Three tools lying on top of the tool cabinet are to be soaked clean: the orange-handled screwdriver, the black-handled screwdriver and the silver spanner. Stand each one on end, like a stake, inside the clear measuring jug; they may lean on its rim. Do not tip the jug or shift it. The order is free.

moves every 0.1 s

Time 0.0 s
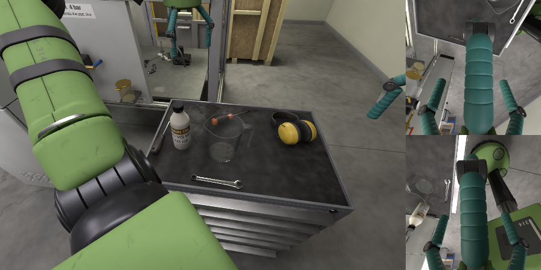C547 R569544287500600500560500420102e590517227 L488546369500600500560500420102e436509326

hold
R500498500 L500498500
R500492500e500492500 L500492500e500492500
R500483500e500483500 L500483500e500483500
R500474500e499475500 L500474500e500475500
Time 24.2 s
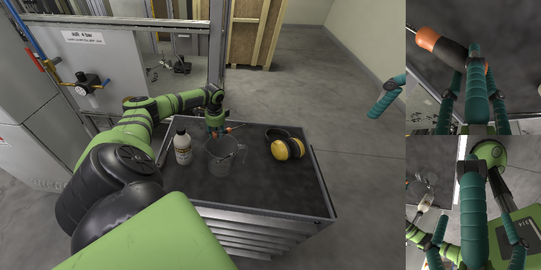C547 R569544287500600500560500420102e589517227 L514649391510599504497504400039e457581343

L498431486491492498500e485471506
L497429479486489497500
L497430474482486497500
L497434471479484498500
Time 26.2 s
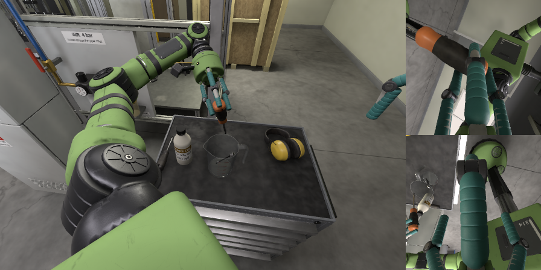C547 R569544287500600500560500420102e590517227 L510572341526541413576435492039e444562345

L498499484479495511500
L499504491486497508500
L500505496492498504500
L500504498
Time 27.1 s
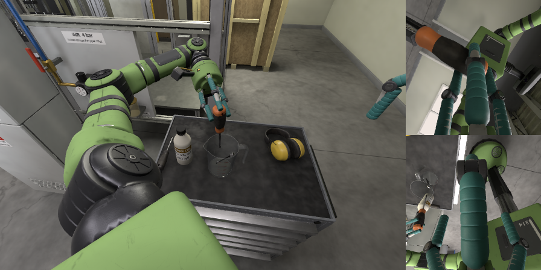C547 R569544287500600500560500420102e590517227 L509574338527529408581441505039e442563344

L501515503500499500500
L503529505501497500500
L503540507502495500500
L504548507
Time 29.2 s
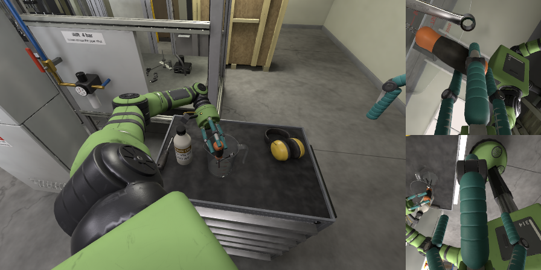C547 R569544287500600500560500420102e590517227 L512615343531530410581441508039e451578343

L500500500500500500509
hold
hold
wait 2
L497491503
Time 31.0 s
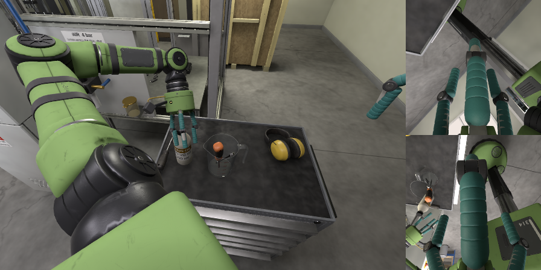C547 R569544287500600500560500420102e590517227 L486601336513578438588463472052e423538331

L450524513529516509503
L450529515529515506500
L451532517529514502503
L453537519530512498500
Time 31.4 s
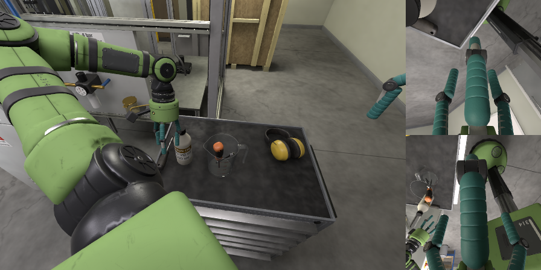C547 R569544287500600500560500420102e590517228 L468611341496595470583487446057e418528323

L456541520530511496500
L462548520529509496500
L470553518528507497500
L483556513523504499500e499516510
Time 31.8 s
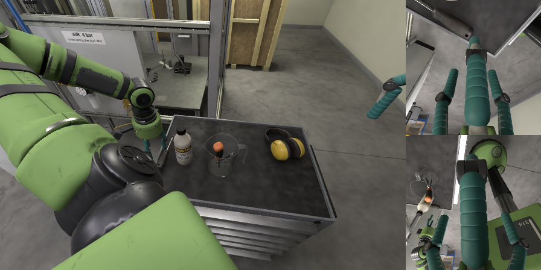C547 R569544287500600500560500420102e590517228 L455626348497600502577504436057e415522315

L496554508517503500500e501529520
L506544504510501501500
L509532502506500501500
L507518501
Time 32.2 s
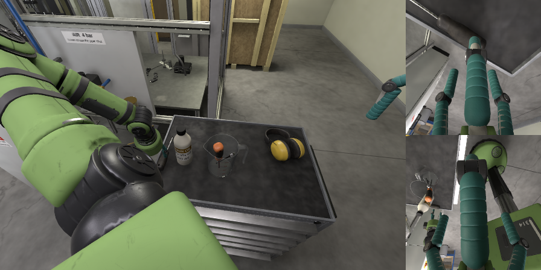C547 R569544287500600500560500420102e590517227 L454641350497598517575513435057e415531321

hold
hold
hold
hold
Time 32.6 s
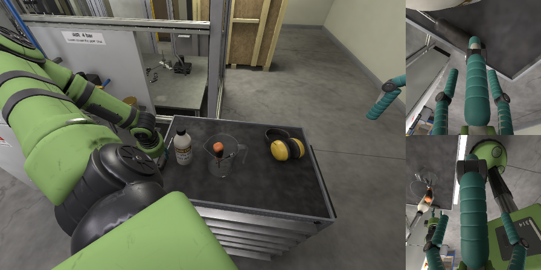C547 R569544287500600500560500420102e590517228 L455643350497598519575515436057e416533323

hold
L501509502499499501500
L502519503498498502500
L501528505
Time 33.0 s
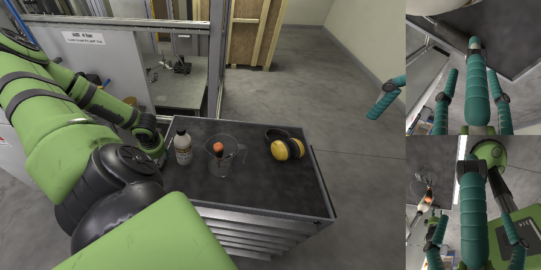C547 R569544287500600500560500420102e590517228 L455645350496598518575515436057e416535324

L499532506
L499528505
L499521503
L499513502
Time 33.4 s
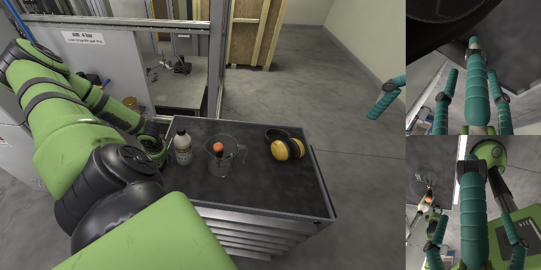C547 R569544287500600500560500420102e590517227 L455654352495598517576515437057e419542329

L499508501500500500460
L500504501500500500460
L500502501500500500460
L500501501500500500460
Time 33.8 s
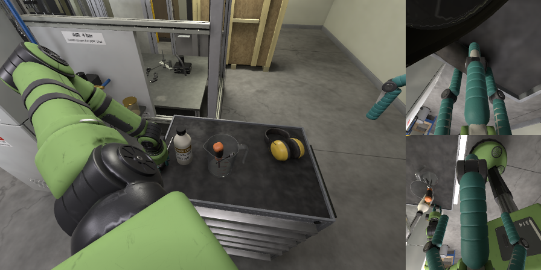C547 R569544287500600500560500420102e590517228 L455657352495598517576515437040e420543330

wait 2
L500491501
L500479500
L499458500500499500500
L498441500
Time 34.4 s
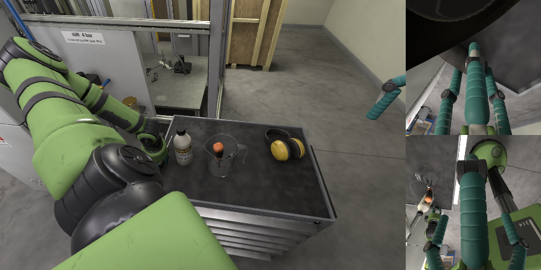C547 R569544287500600500560500420102e590517227 L455651352495599516576515437041e418539327

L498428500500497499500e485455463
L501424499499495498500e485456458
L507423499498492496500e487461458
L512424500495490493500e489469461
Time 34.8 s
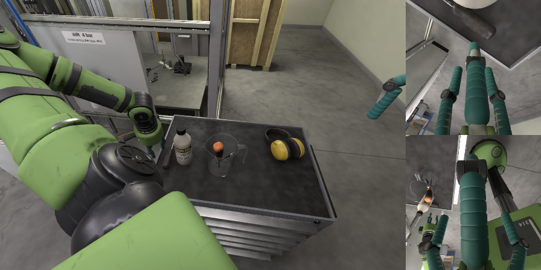C547 R569544287500600500560500420102e590517228 L455627353495599516579513441041e414525315

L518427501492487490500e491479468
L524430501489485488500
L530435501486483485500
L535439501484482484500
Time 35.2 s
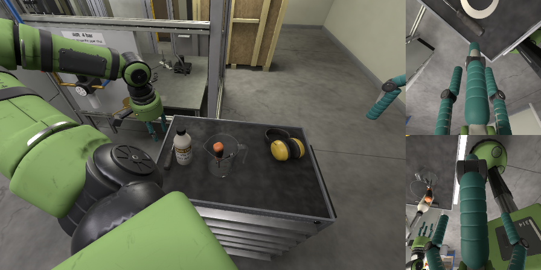C547 R569544287500600500560500420102e590517228 L460607353503600508587501451041e411519306

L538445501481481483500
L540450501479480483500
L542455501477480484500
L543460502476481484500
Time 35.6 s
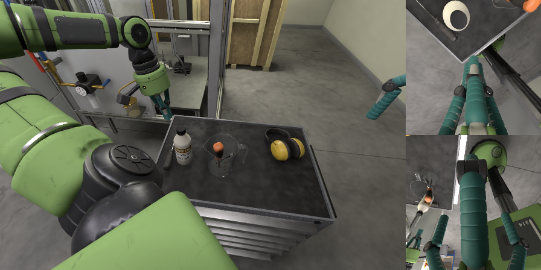C547 R569544287500600500560500420102e590517227 L473588353523597489594475477002e412521310

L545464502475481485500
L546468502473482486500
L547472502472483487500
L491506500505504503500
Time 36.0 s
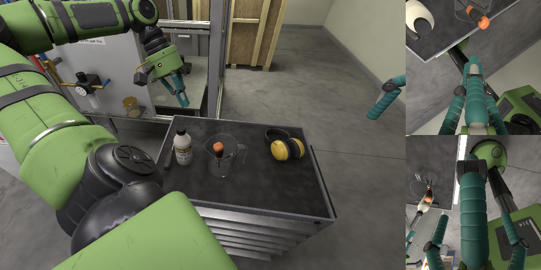C547 R569544287500600500560500420102e590517227 L488577354542586469591458505002e416526320

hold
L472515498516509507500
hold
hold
